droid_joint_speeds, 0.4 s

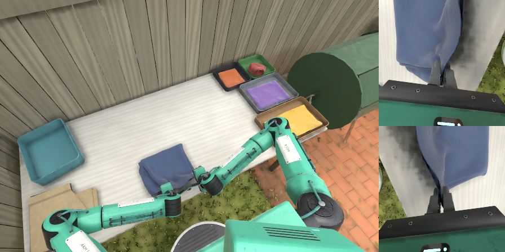R joints 66 32 -108 128 21 -84 16, 439 -75 63, 54 7 -84, 84 0 54, 7. L joints 68 31 -111 128 22 -84 18, 439 74 61, 54 -7 -84, -84 0 -54, 7. Torso joints 699. Base. Camera 161 115 1067, 47 -25 -85, -44 -90 2

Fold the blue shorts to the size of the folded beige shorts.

[-0.04, -0.01, -0.04, 0.01, -0.12, -0.04, 0.04, 0.93, -0.04, -0.02, -0.03, 0.01, -0.10, -0.05, 0.03, 0.93, -0.001, 0.000, 0.000, 0.000]
